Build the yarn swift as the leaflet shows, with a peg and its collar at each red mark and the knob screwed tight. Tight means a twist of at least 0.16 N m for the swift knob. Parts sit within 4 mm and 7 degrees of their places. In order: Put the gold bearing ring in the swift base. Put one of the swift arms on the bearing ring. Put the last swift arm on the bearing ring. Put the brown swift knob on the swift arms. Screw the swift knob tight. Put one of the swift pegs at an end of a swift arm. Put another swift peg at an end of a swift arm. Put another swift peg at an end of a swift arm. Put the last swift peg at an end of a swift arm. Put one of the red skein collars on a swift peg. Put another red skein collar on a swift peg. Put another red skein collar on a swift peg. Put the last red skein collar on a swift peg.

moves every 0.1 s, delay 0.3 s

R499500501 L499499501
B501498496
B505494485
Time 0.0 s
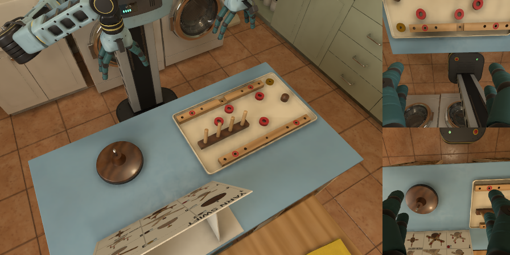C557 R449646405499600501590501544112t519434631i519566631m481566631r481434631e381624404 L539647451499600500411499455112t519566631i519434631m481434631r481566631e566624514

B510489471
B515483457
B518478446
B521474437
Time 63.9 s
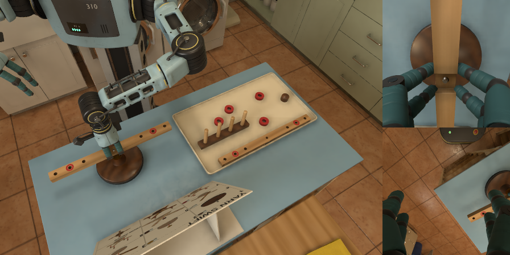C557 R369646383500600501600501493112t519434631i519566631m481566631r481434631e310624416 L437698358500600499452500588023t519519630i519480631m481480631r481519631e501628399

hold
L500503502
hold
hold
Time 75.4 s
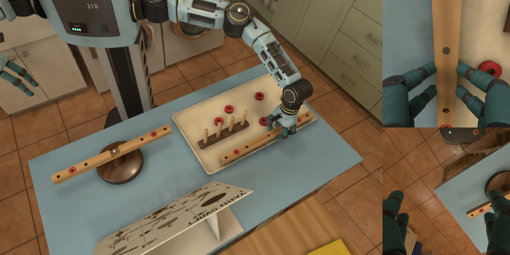C557 R370646383499600501600501492112t519434631i519566631m481566631r481434631e310624417 L584712387500600500452500588023t519520630i519480631m481480631r481520631e540633446

L499495501
L498492501
L498487501
L497482501
L496476502
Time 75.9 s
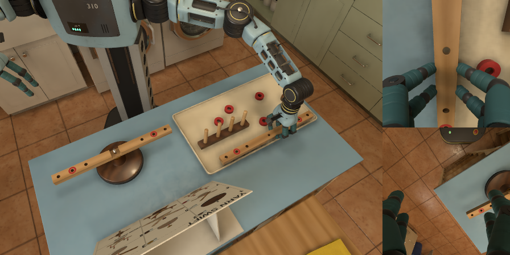C557 R370646383499600501600501492112t519434631i519566631m481566631r481434631e310624417 L584711387500600500452500588023t519520630i519480631m481480631r481520631e540633446

L495472502
L495469502
L494469501
L491470500
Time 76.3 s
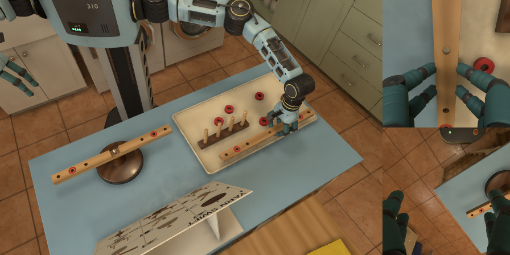C557 R370646383499600501600501492112t519434631i519566631m481566631r481434631e310624417 L584705387500600500452500588023t519520630i519480631m481480631r481520631e540632449

L486472499500501501500
L478475498500502501500
L470478496500503501500
L464481495500504500500
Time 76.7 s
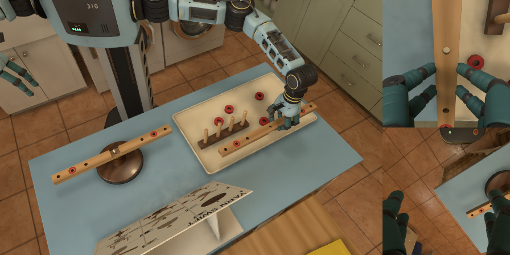C557 R370646383499600501600501492112t519434631i519566631m481566631r481434631e310624416 L582697387500600500452500588023t519520630i519480631m481480631r481520631e541631451

L459483493500505500500
L455485492500507500500
L452488491500509501500
L450491490500511501500
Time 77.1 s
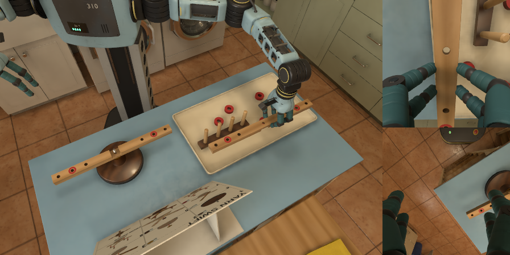C557 R370646383499600501600501492112t519434631i519566631m481566631r481434631e310624416 L571689385500600500455500590023t519520630i519480631m481480631r481520631e541630456

L450494490500513501500
L450496489500516501500
L450497488500517501500
L451498487500518501500
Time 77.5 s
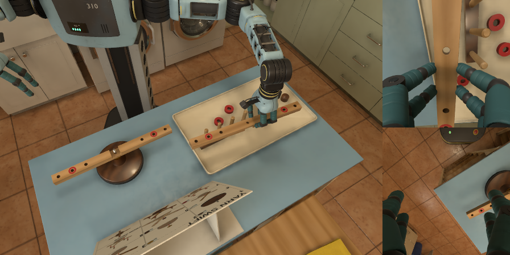C557 R370646383499600501600501492112t519434631i519566631m481566631r481434631e310624416 L556687382500600500466500594023t519520630i519480631m481480631r481520631e542629458

L451499487500519501500
L451498487500519501500
L451497487500519501500
L452497488500519501500
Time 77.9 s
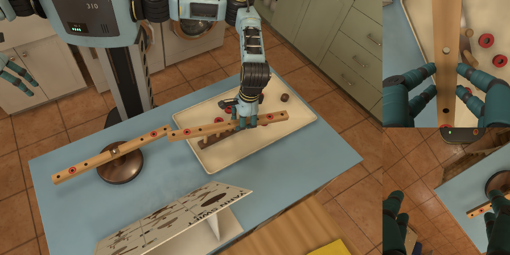C557 R370646383499600501600501492112t519434631i519566631m481566631r481434631e310624416 L543686378500600500482500598023t519520630i519480631m481480631r481520631e541629456

L452498488500519501500
L453499488500518501500
L453500488500518501500m500534482r500466481
Re500500501 L453500488500518500500e493498474
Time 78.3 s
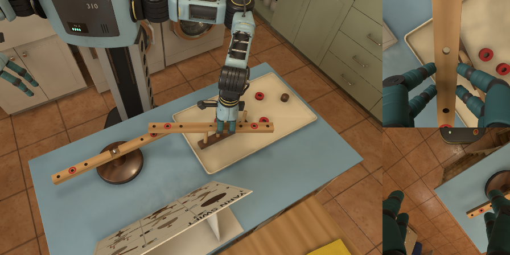C557 R370646383499600501600501492112t519434631i519566631m481566631r481434631e310624416 L526686373500600501505499600023t519520630i519480631m481480631r481520631e540630449

L452499489500519500500e492498472
L452498488499519500500e489497471
L451498488500519501500e488498470
L451497487500519501500e486498468
